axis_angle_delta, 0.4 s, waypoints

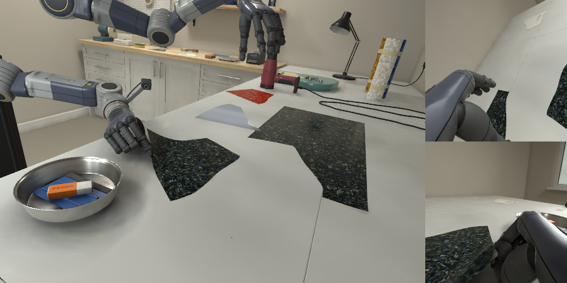R 563 33 13, 76 -4 -64, 38 -78 50, 0, tips 21 44 80, 17 48 125, 6 44 75, -10 40 66, -22 39 60. L 690 259 231, 18 -18 -97, -69 68 -26, 96, tips 15 12 123, 21 -106 124, 4 -106 125, -13 -107 122, -28 -104 102. Camera 897 -363 282, -39 83 -41, 88 46 9

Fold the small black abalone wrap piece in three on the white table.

right position: 2.0 -1.0 0.8; rotation: -0.02 0.02 1.00 3.8; thumb: 0.0 0.0 -0.1; index: -0.1 0.1 0.0; middle: 0.0 0.0 0.0; ring: 0.0 0.0 0.0; little: 0.0 0.0 0.1
left position: 0.0 0.0 0.0
